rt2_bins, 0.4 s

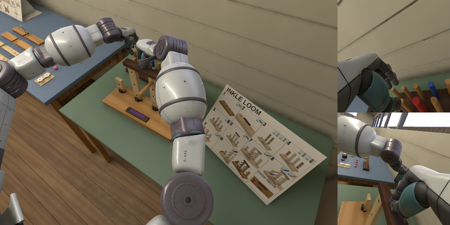R 801 413 1085, -11 34 -94, 24 92 30, 0, tips 19 57 151, 25 67 156, 9 56 79. L 903 670 982, 16 9 -98, -77 -61 -18, 31, tips 21 -32 153, 34 -83 155, 9 -84 155. Base. Camera 479 -179 1637, 36 46 -81, 77 -64 -3

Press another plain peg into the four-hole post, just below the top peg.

0 128 128 128 128 128 128 255 128 128 128 128 128 128 128 128 128 158 149 98 112 151 140 189 128 128 128 128 128 128 128 128 128 128 128 128
